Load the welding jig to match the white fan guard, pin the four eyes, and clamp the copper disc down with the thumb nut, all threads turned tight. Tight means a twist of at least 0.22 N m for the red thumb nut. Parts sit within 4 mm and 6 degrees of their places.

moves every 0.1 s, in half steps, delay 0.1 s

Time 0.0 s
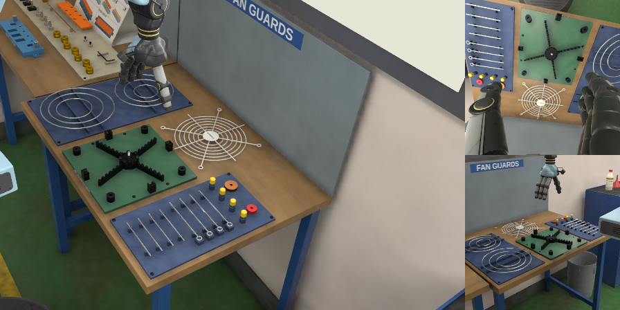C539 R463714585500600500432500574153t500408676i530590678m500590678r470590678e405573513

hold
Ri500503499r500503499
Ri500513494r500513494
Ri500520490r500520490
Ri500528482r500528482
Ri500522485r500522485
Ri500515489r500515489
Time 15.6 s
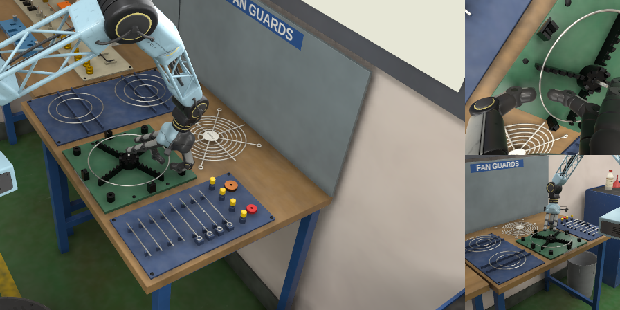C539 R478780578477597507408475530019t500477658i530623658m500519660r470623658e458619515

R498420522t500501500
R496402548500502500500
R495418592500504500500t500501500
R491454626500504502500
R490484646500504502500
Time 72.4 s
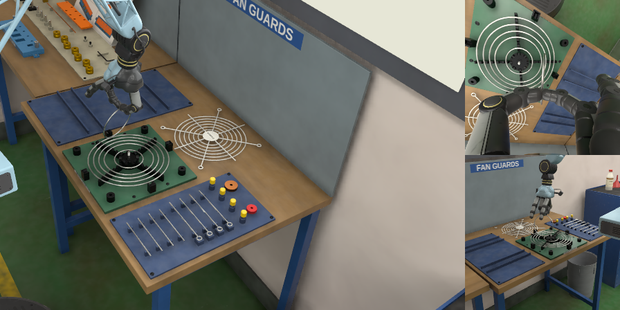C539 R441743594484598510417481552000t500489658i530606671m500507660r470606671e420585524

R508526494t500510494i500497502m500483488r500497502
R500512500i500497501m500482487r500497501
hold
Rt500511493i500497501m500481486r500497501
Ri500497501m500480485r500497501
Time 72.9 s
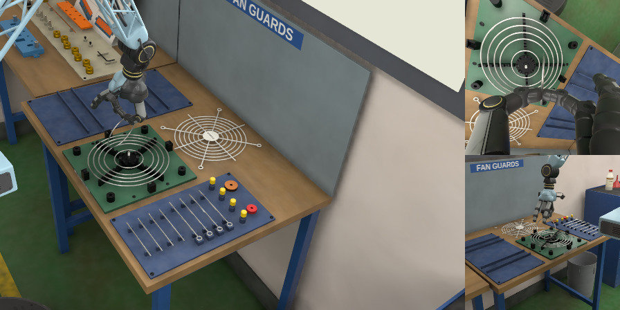C539 R443748593484598510417481553000t500489658i530601673m500507660r470601673e422586525

hold
Rt500512492i500497502m500479484r500497502
hold
R498502501i500497502m500478484r500497502
R490512506
R485520509
R488526505
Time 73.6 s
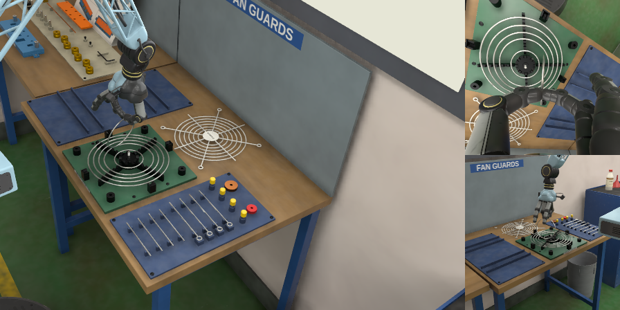C539 R442750593484598510417481553000t500489658i530596676m500507660r470596676e422587527

R503526497
R528526478500502500500
R551528461502508500500
R559540447502518500500t500510494m500481486
R553554439500526500500t500509495i500501499m500483488r500501499
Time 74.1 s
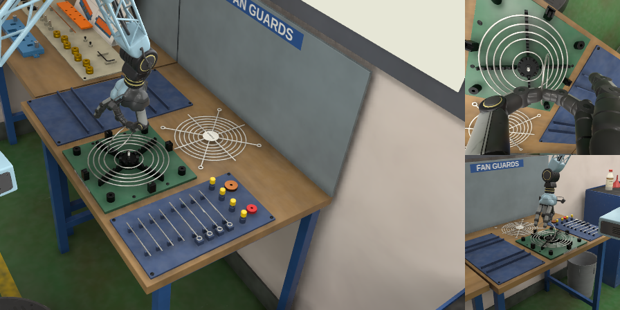C539 R448756589484598511419481555000t500489658i530596676m500506660r470596676e430592525

R540566438500530500500t500507496i500504498m500486490r500504498
R529572443500528500500t500505497i500507496m500490493r500507497
R518572453500520500500t500502499i500510495m500494496r500510495
R512562468499512498500i500511494m500495496r500511494
R506540483499506498500i500511494r500510493
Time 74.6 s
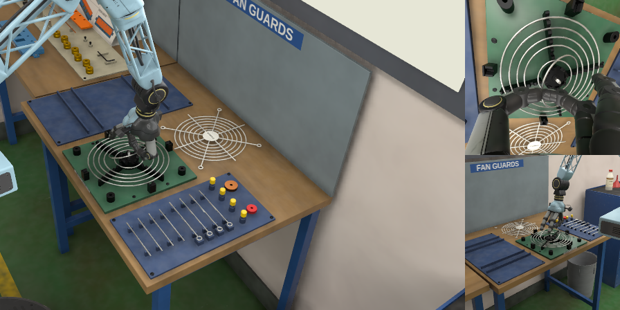C539 R456773576486598514433480571000t500489658i530604672m500506660r470604672e441601523

R501520494i500509495r500509494
R500508498
Rt500501500i500503497r500505497
Ri500505496
hold
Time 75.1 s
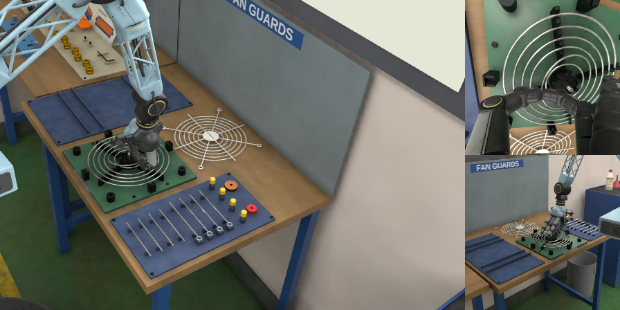C539 R457777574487598514434481573000t500489658i530614666m500506660r470615665e442603524

hold
R505508503500494500500
R511518507500488500500
R511524505500490500500
R505520503
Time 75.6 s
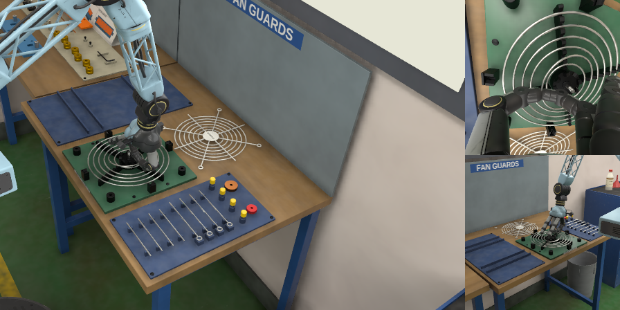C539 R459780575486598513430481569000t500489658i530618663m500506660r470616664e445606525

R500512500
hold
hold
Ri500501499m500497499
Rt500500501i500501500m500499500
Rt500499500m500501500
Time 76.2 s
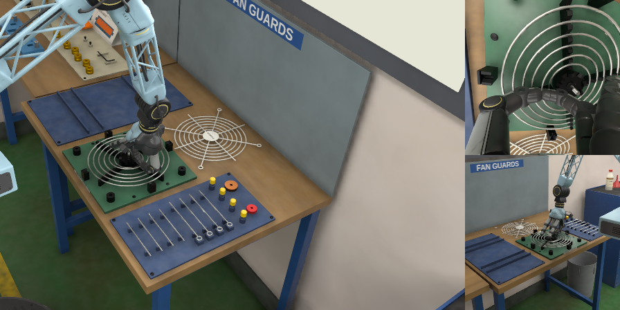C539 R459781575487598513430481569000t500489657i530617663m500506660r470616664e445607525

Ri500501499
Rt500498500m500502500
Rt500497500i500500501m500502500
Rt500493501i500501500m500506500r500501500
Rt500488501i500503498m500513500r500504496
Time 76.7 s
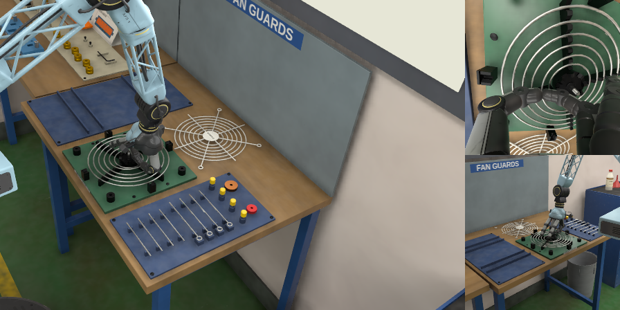C539 R459781575487598513430481569000t500487656i530619662m500509659r470616664e445607525

Rt500486502i500504496m500511501r500506495
Rt500486502i500505495m500507501r500506494
Rt500489502i500504496r500505496
Rt500495502i500503497r500503497
R500488500t500502501i500503497r500502498
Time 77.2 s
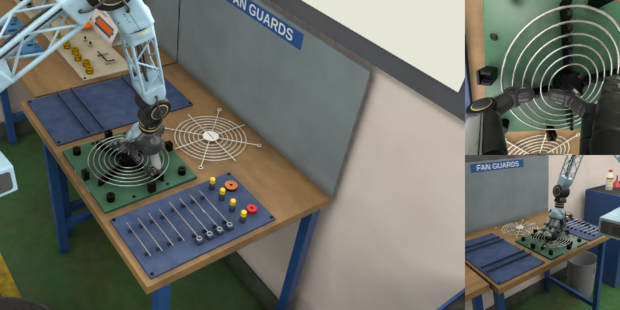C539 R459782575487598513430481569024t500473658i530619662m500519660r470623658e445607525

R500468500t500504501r500501499
R502438486500508500500t500506500i500503497
R504410462500524500500e446426451
R507410425502550500500e441420431
R510442387501574502500
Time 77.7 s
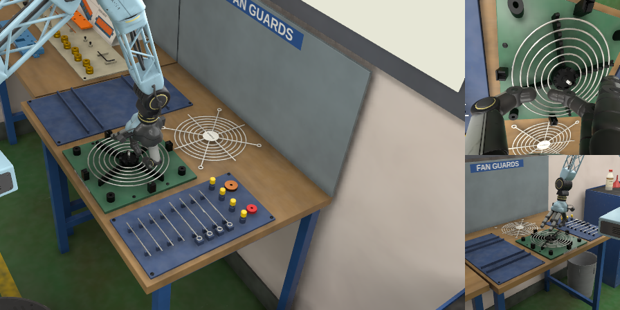C539 R459766568490598516442481579018t500478658i530615665m500519660r470625657e435594516

R514478363501590502500i500506495
R516496356501596502500
R512500355502596500500
R512500355502596500500i500505496
R514502357500596500500i500505496
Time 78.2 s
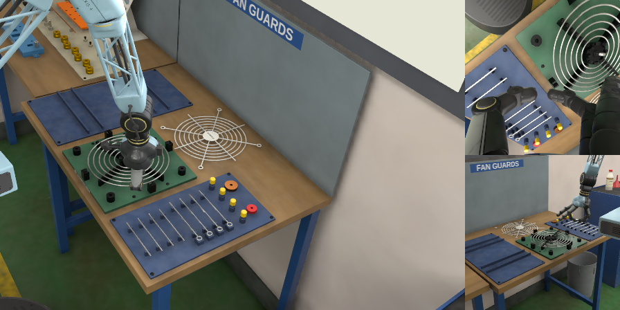C539 R463763533504598521519479596018t500479658i530618663m500519660r470625657e431586493

R513506361500594500500i500505496
R511522375500586500500i500505496
R509546393498572500500
R507566423498550500500
R505574456498530500500
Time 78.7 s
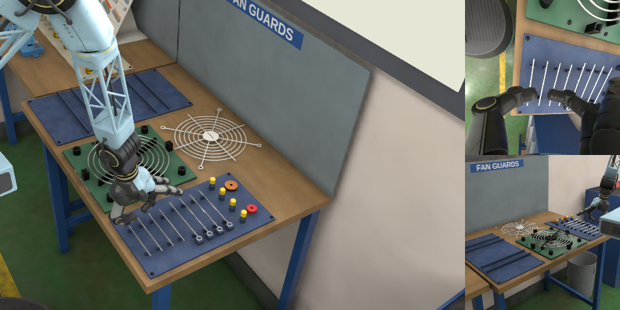C539 R466771503516598514576479561018t500479658i530623658m500519660r470625657e435591472

R503564480499514498500i500502498e555564446
R501542496
R500520500
hold
R500502502
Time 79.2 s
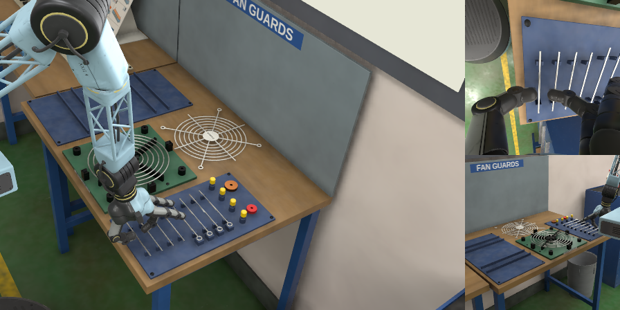C539 R467780500518598513580478557017t500479658i530623659m500519660r470624657e444601464

Ri500503497
hold
hold
R500510498
R500522498502498500500
R500528498
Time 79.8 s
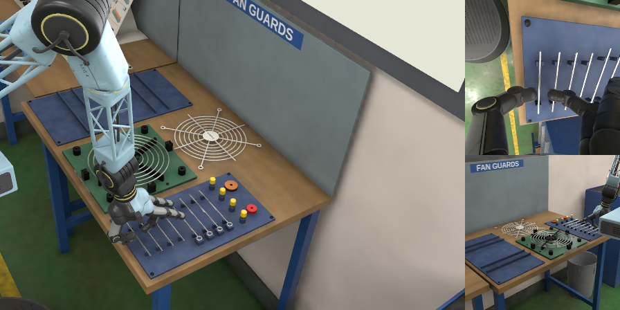C539 R467782500518598513579478557017t500479658i530622659m500519660r470624657e445603462

R500524498
R500514500
hold
hold
hold
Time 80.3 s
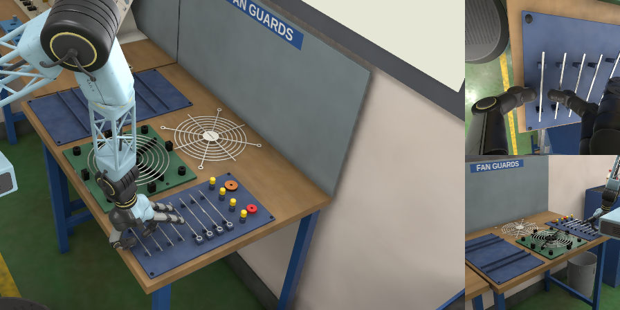C539 R467786500517598514579478557017t500479658i530622659m500519660r470624657e448607460

Rt500502500i500502498m500498500
Rt500505500m500495500
hold
Rt500505500i500503497m500495500
Rt500504500m500495500
Rt500504500m500495500
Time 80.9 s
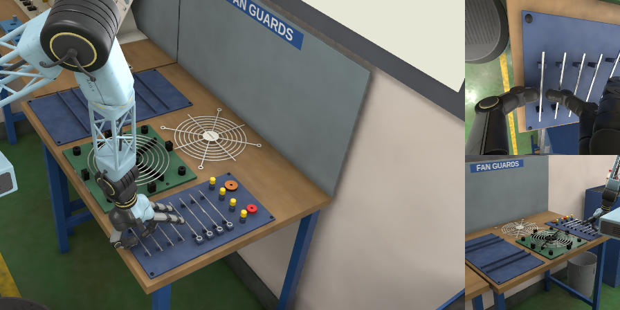C539 R467786500518598514579478557006t500484658i530621660m500513660r470624657e448607460

Rt500504500m500495500
Rt500504500m500495500
Rt500500499m500499499
R500494500t500502498i500502498m500496497r500498502
R500484500i500501499r500496503
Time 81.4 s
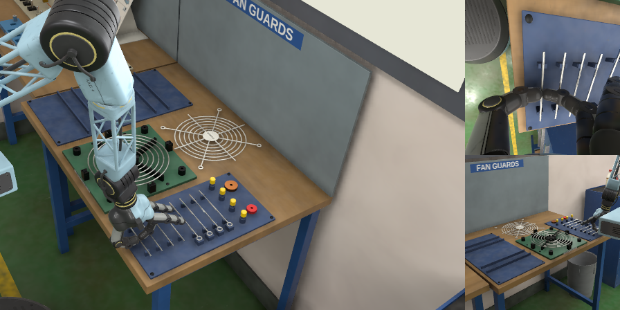C539 R467786500518598514579478557000t500487659i530621660m500509660r470624657e448606460

R500466500t500504498i500500499m500495498r500496504
R497448505500496502500i500500499m500495498r500495504
R483434533500480502500t500504498i500501499m500494498r500496504
R470432562498462501500i500502498m500494497r500494505
R458454586497448503500t500505497i500502498m500493496r500494504
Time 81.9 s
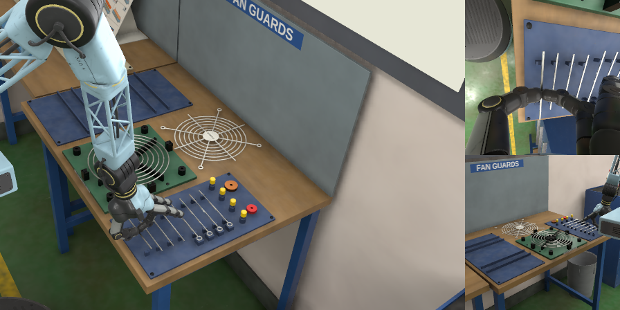C539 R465774504516598515574478564000t500487658i530616665m500507660r470619662e437593472

R453482597495442505500m500492496r500497502
R452498599495440503500t500506496i500503498m500491495r500497502
R455500596495442503500i500503497r500497502
R455498590498444501500t500507496m500490494r500495503
R457500588498446501500i500502498
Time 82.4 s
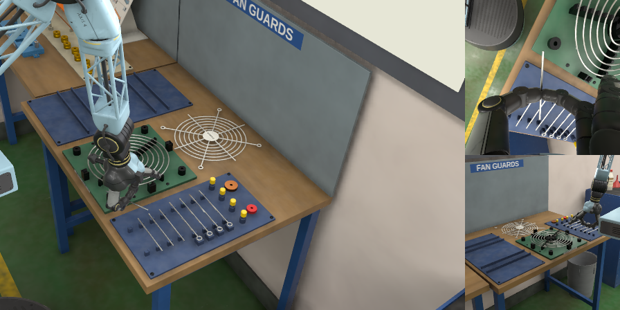C539 R453770528506599516534483592000t500487658i530614666m500507659r470612667e434589497

R457500588496446501500t500508496i500503498m500489494r500497502
R457500590496446501500t500508495i500503497m500488493r500497502
R454500592496446501500t500509495i500503498m500487493r500497502
R454500592496444501500m500486492r500497502e472502588
R453500597496442499500t500510494i500496503m500486491r500497502e469504583
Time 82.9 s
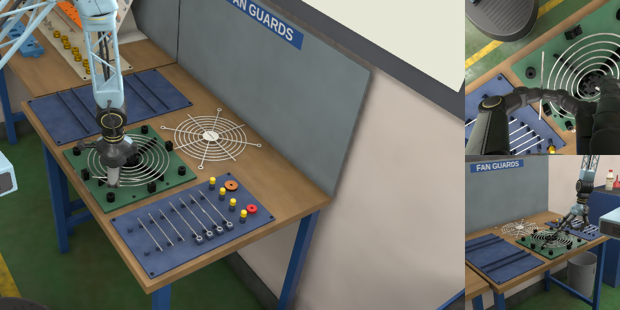C539 R440770553497599513482487598000t500488658i530615666m500507660r470607670e428589520

R450502601496440499500i500498501m500485491r500497502
R454508593496444499500t500511493m500484490r500497502
R466524570498458500500i500499501m500483489r500497502
R479536544500474498500t500512493i500495503r500497502
R489532518500488498500t500512492m500482488r500497501
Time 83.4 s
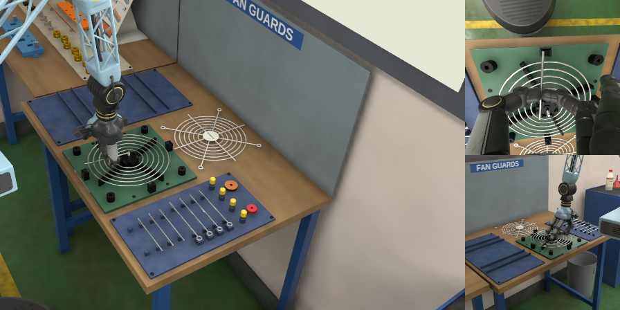C539 R431773572494599508445490583000t500488658i530612667m500507660r470603672e423594539

R497518505t500513492i500499501m500481488
R498508500500500500500i500504497m500480487r500497501
hold
R502500500t500514491i500504497m500479486r500497502
hold
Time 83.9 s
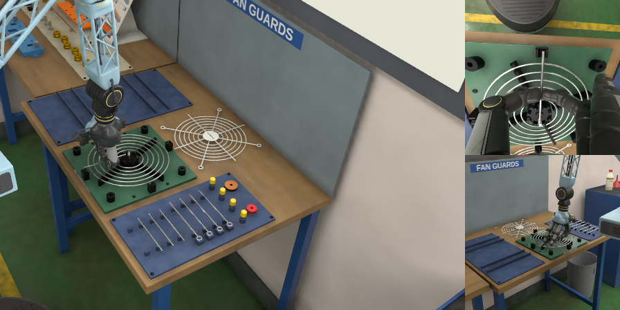C539 R430777573494600508443490581000t500488658i530605672m500507660r470599674e424596541

Ri500503498m500479485r500496502
hold
hold
R498506500500498500500
R498516500500496498500
R498522500
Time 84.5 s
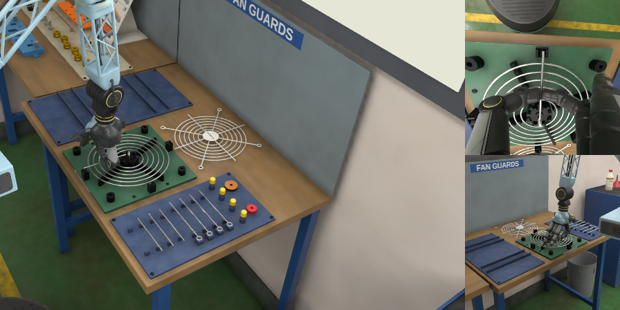C539 R430778573494600508442490581000t500488658i530604673m500507660r470595676e425597542

R500520500
R500512500
hold
hold
R500502500t500513492m500480487
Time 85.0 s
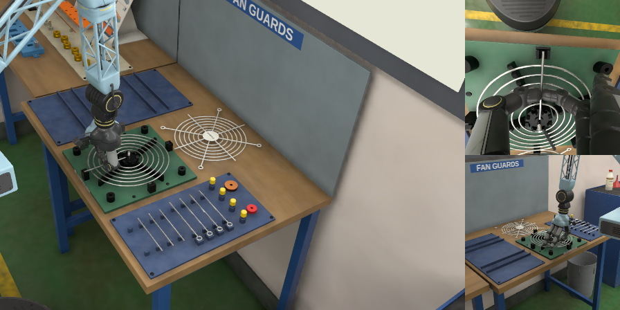C539 R430781573495599509441490580000t500488658i530604673m500507660r470596676e426599544

R500504500t500506497i500502499m500491495r500499500
R500502500t500499500i500501500m500499500r500499500
R500500500m500501500r500499500
Rt500499500i500499500
R500498500t500499500m500501500
